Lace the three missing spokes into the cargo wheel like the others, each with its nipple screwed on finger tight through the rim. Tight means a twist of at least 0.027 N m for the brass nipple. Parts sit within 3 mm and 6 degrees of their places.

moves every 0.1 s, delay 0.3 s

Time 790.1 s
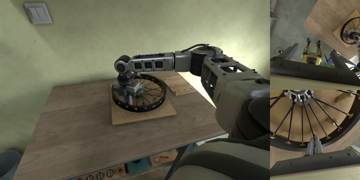C540 R493612355506600492590491456004e561544336 L435504290500600500578500562110e415482230 E461539

R499501500504498509508
R501502500494502487500
R501503500487505471500
R501503500483506463500
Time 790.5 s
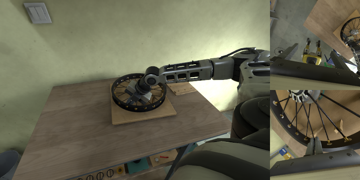C540 R493611356449584517579554471004e586542324 L435504290500600500578500562110e415482230 E461539

R501500499481506460500e428501527
R502499498482506461500e425499520
R502498499484506463500
R502498499485506465500
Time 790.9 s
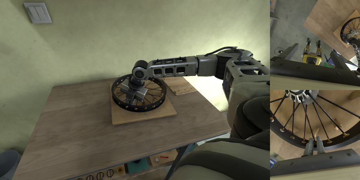C540 R493612356481598504590519460012e571544332 L435504290500600500578500562110e415482230 E461539

R501498499486505470500
R500499499492503483488
R499500500502499504500
R499502501511496522500
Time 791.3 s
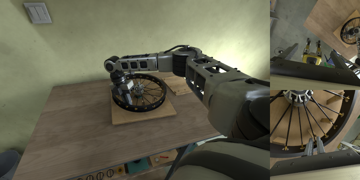C540 R494612355534591477580459455012e539545338 L435504290500600500578500562110e415482230 E461539

R498503501515495532500
R498502501517495535500e573492496
R498502501517494537500
R498502502518493539500
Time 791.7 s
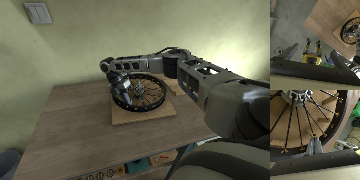C540 R494612355534591477580459456004e539546338 L435504290500600500578500562110e415482230 E461539

R498501502518493540500
R498500501516494535500
R499500501512496525514
R500501500502499504508
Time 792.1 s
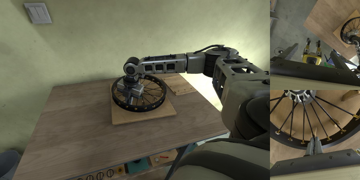C540 R493612355481598504590519461004e571543333 L435504290500600500578500562110e415482230 E461539

R501502500492503483500
R499501500485505469500e453503527
R501501500482507460500e434501531
R502499500481507458500e424501526
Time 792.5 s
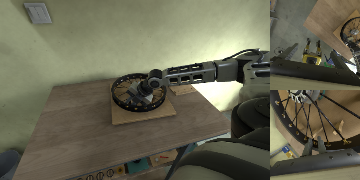C540 R493612355450585517580553471013e585543324 L435504290500600500578500562110e415482230 E461539

R502499498482506461500e423502517
R502499498483506463500e423504508
R501498499485505467500
R500497499487504472488
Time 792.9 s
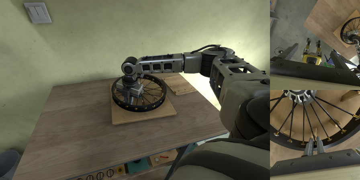C540 R493613356500600495590498456012e561544336 L435504290500600500578500562110e415482229 E461539

R500499499495502489500
R498501501506498510500
R498502501513496526500
R498502501515495533500
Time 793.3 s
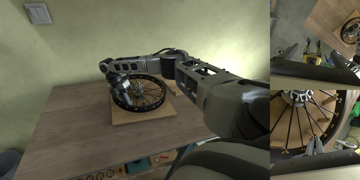C540 R494612355545584470573446457005e530547337 L435505290500600500578500562110e415482230 E461539

R497502501516494535500
R497502501517494537500
R498502501518494540500
R498501501518493539500
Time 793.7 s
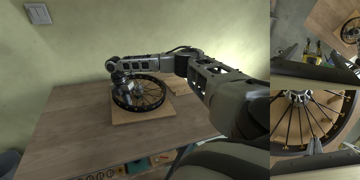C540 R494612355526595482584469455004e549545338 L435505290500600500578500562110e414483230 E461539

R498500500515494533500
R499500500511495524500
R500500499506497512500
R500501499502499504500
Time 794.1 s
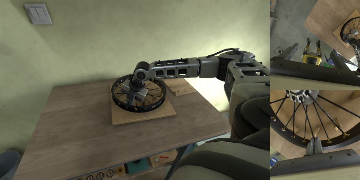C540 R493612356470595509588531463004e579544328 L435505290500600500578500562110e414483230 E461539

R500501499
hold
R500501499498501496515
R501502499494502487508
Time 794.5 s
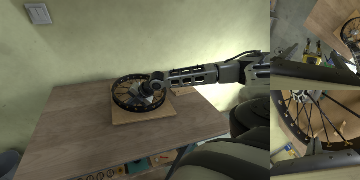C540 R493612356443580519576560474004e588543323 L435505290500600500578500562110e414483229 E461539

R501501500489504477500e470501520
R501500500485505467500
R502499500482506461500
R502499498481507460500
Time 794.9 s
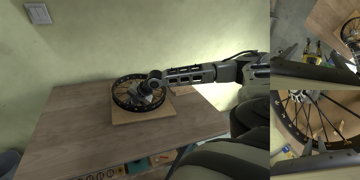C540 R493613355451585516580552471012e585544324 L435505290500600500578500562110e414482229 E461539

R502499498483506462500
R502498499484506464500
R501498499485505467500
R500499498487504473488
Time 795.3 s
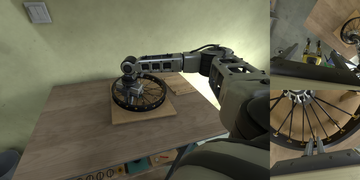C540 R493612355494600497591504458012e560544336 L435504290500600500578500562110e415482230 E461539

R500500499496501491500
R500501500507498512500e528492505
R500502501513496527500
R499502501515495533500
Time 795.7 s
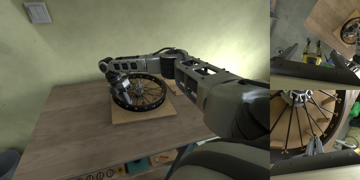C540 R494611355542587472575450457008e531547337 L435504290500600500578500562110e415482230 E461539

R498502501516495536500
R498502501517494538500
R498501500519493540500
R498501500518494538500
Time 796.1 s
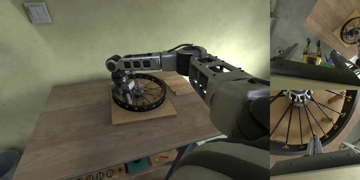C540 R494611355524596483585471455004e550544338 L435504290500600500578500562110e415482230 E461539

R498500500514495532500
R499500500508497517514
R500501499498500496508
R501503500489503478500e469501519
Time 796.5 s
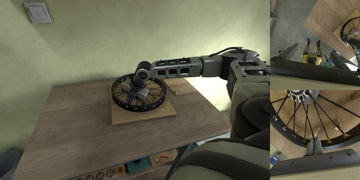C540 R493611356462591513585540466004e580543327 L435504290500600500578500562110e415482230 E461539

R501502500484506466500e446501529
R502501500482507460500
R502500499481506459500
R502499498482506461500
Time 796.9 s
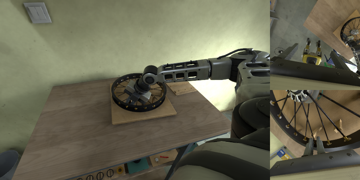C540 R493612355461591512585541466012e581543327 L435504290500600500578500562110e415482230 E461539

R502498498484506464500
R501498499486505468500
R501498499489504475488
R500499499498501495500
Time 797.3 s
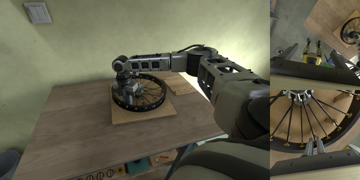C540 R494612355517597486587478455012e551545337 L435504290500600500578500562110e415482230 E461539

R500500501507497515500e535491505
R499502502513495529500e562488505
R498501502516495534500
R498501502517495536500
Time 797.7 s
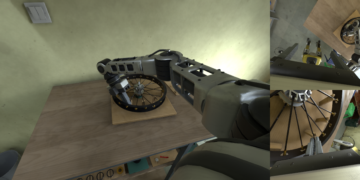C540 R494611355545584471573446457005e531547337 L435504290500600500578500562110e415482230 E461539

R498501502518494539500
R498500502519493541500
R498499501517494537500
R498499501514495530514
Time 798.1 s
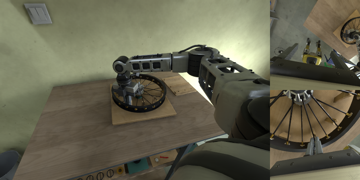C540 R493613355502600494590495456004e560544336 L435505290500600500578500562110e414483230 E461539

R499499501507498514508
R501500500497501492500
R500501500488504475500
R501502500483506464500e443503529
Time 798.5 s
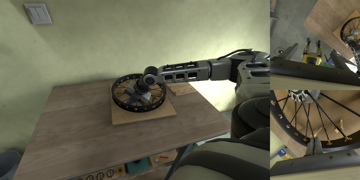C540 R492612355455588514582547469004e585543325 L435505290500600500578500562110e414482230 E461539

R502501500481507460500e429500529
R502499499482506461500
R502499499483506463500
R502499499485505465500
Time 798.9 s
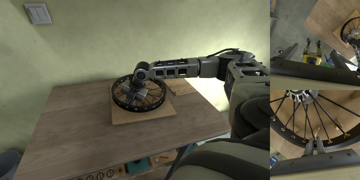C540 R493613355477597505589523461012e573545331 L435505290500600500578500562110e414482229 E461539

R502498499486505469500
R501498498490504477488
R500500498499500497500
R498502501509497517500
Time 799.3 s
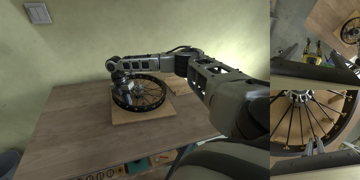C540 R494613355530593479582463455012e541546338 L435504290500600500578500562110e415482229 E461539

R498503501514495530500
R497503501516494535500e573491499
R497503501517494537500
R497503501518494539500
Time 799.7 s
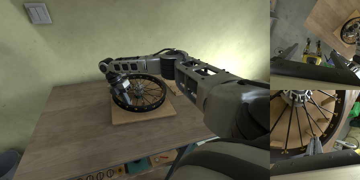C540 R494612355538589475578455456004e537547338 L435504290500600500578500562110e415482230 E461539

R497502501519493541500
R497501501517493537500
R498501500513495529515
R499501499505498510508
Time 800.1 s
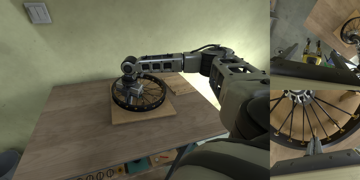C540 R493611356486599502590514459004e568544334 L435504290500600500578500562110e415482230 E461539

R500502499495501489500
R499501499487504473500
R501500499483506464500e442501529
R502499499482506460500e429499528
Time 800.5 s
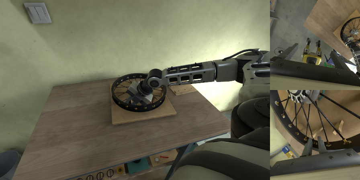C540 R493612356449584517579554471018e586543324 L435504290500600500578500562110e415482230 E461539

R503499499482506461500e426500521
R503499498483506463500
R502498499485506465500
R501498499486505469500
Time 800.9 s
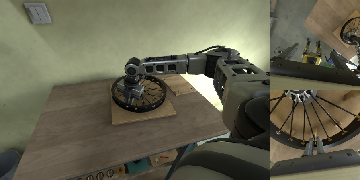C540 R493612355487599501590513459012e564544335 L435504290500600500578500562110e415482230 E461539

R500498499489504477500
R500499499495502488500
hold
R501501500
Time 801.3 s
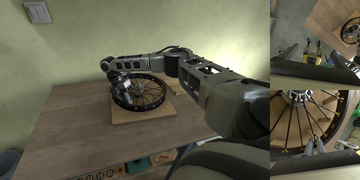C540 R494611355537589475578455456012e533546337 L435503290500600500578500562110e415482230 E461539

hold
R500501500501499501488
R500501501505498510500
R499502501509497520500
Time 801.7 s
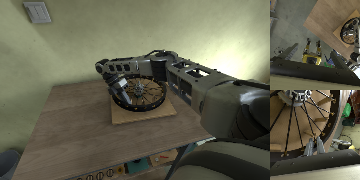C540 R494611355550580467568440458012e526547336 L435503290500600500578500562110e415482230 E461539

R499502502513496529500
R498502502516495534500e572491499
R498502502517494536500e573493491
R498502502517493538500
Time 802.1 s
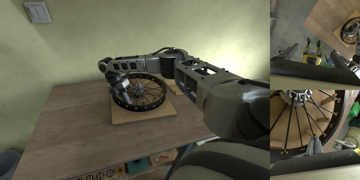C540 R494611355539589475577454456004e536546338 L435503290500600500578500562110e415482230 E461539

R498501502518493540500
R498499502517494538500
R499499501515495531500
R500499500508497515515
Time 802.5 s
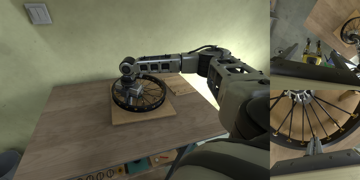C540 R493612355496600497590502457005e567544334 L435505290500600500578500562110e414483230 E461539

R502500500497501494508
R502501500489504476500
R501501500484506465500e446503529
R501500500481507460500
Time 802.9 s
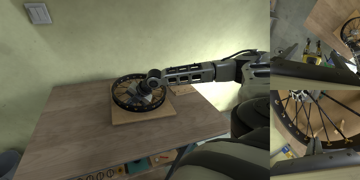C540 R492612355448584517579554471005e586543324 L435504290500600500578500562110e414482230 E461539

R502498500482506460500
R502498498483506462500
R502498498484506464500
R501499499486505468500
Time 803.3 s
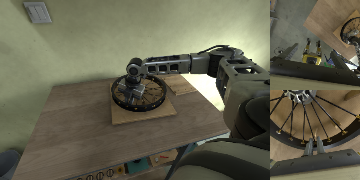C540 R493611355491600499590508458013e566543334 L435503290500600500578500562110e415482230 E461539

R500499500490503477487
R500500500499500497500
R500501501508497517500
R499503502514495530500e565489505
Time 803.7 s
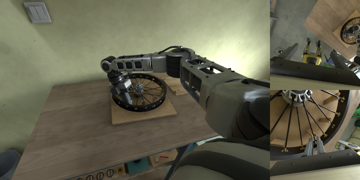C540 R494611355540588473576452456013e535546337 L435503290500600500578500562110e415482230 E461539

R499502502516495535500
R498502502517495537500
R498502502518494539500
R498502502519493541500
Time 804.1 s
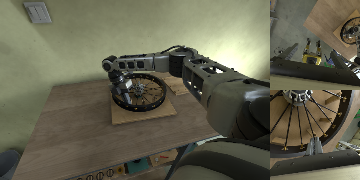C540 R494611355527595481584468456004e544544338 L435503290500600500578500562110e415482230 E461539

R498501501517494536500
R499500501514495529514
R500500500506498511508
R500500499495501490500
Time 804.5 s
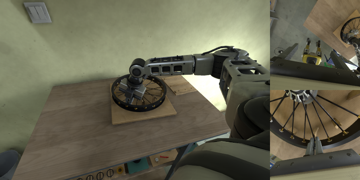C540 R493611356470595508588531463005e576544330 L435504290500600500578500562110e415482230 E461539

R499500500487504473500e461501523
R501502500483506463500e442501529
R502500499482507460500e429501528
R503500498482506461500e427502520
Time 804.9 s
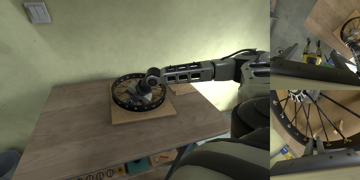C540 R492611355454588515582548469013e583543326 L435503290500600500578500562110e415482230 E461539

R502498499483506462500
R502498499484506465500
R501499499486505469500
R501500499492503481487
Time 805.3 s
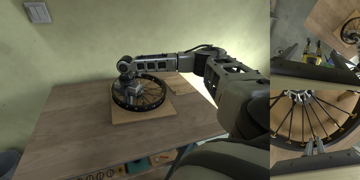C540 R493612355508599491589489456013e556544337 L435504290500600500578500562110e415482230 E461539

R501500499502499502500
R501501500510496520500
R499503502514495530500
R498503502516495534500
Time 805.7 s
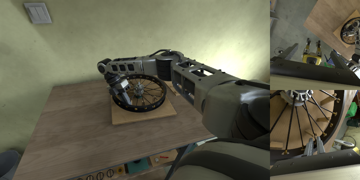C540 R494612355546583470572445457013e530548336 L435504290500600500578500562110e415482229 E461539

R498503502517494537500e575495488
R498503502518493540500e575495479
R498502501518493541500
R498501501516494535500
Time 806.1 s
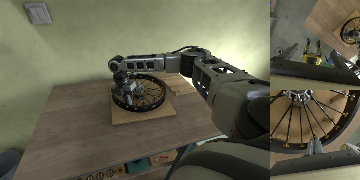C540 R494612355518597486587477455005e554545337 L435504290500600500578500562110e415482230 E461539

R499500500513496526514
R501500500503499506508
R502501499493502486500
R500501500486505471500
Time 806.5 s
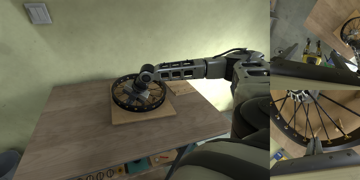C540 R492612355456589514583546468005e582543326 L435504290500600500578500562110e414482230 E461539

R501501500482506462500e438503530
R502500499481506459500e428500527
R503499499483506461500
R503499499483506463500
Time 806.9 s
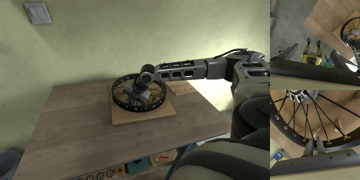C540 R493612355461591512585540466013e578544329 L435504290500600500578500562110e415482230 E461539

R502498499484505466500
R501498499487504470500
R501500499494502484487
R500501499503499506500
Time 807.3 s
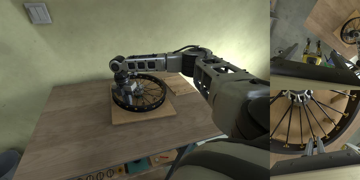C540 R494612355517598486587478455013e547545338 L435504290500600500578500562110e415482230 E461539

R500502501511496523500
R499502501515495532500
R499501501516495535500e574492495
R498501501517494537500
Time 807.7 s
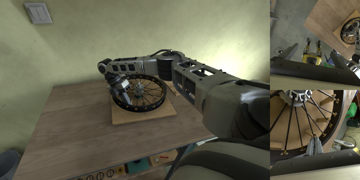C540 R494612355542587473575450457005e534547337 L435504290500600500578500562110e415482230 E461539

R498501501518493539500
R499500501518493540500
R500499500516494534500
R500499500512496526500
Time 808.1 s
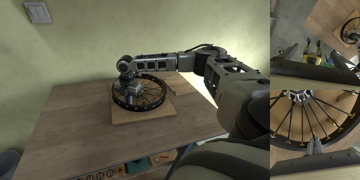C540 R493611355495600498590504458005e564543335 L435504290500600500578500562110e415482230 E461539

R501499500506498513500
R502500499502499504500
hold
hold
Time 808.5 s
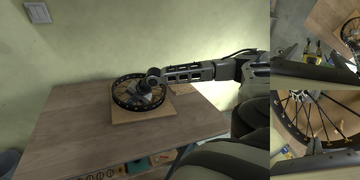C540 R492611355450585517580553471005e587542323 L435503290500600500578500562110e415482230 E461539

R502501499500500500514
R502501499500500500513
hold
R500500499
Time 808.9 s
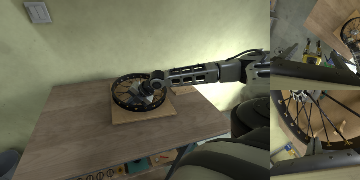C540 R493611355443580519576560474004e588542322 L435504290500600500578500562110e415482230 E461539

R500500499499500499500
R502499499498501496500
R503496499496502491500
R503491499493502484504
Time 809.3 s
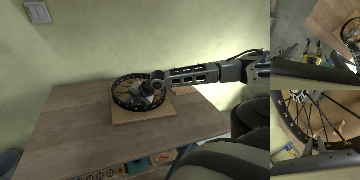C540 R493611355443580519576560474017e588542322 L435504290500600500578500562110e415482230 E461539

R502486498491503479500
R501482496491504475500e465495521
R501478492495502474500
R503477483503499477500
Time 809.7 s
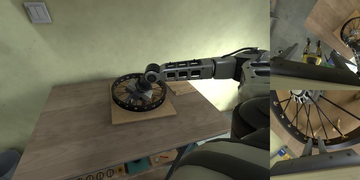C540 R494608355459590513584543468021e585542325 L435504290500600500578500562110e415482230 E461539

R506480474511496481509
R509485469518493486500
R511490467522490489518
R511495467522489490500
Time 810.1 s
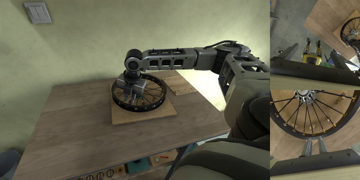C540 R495599349492599512593512466031e572540332 L435504290500600500578500562110e415482230 E461539

R510497471520491491500
R507498480514494493500
R503499489508496495500
R501500495504498498500
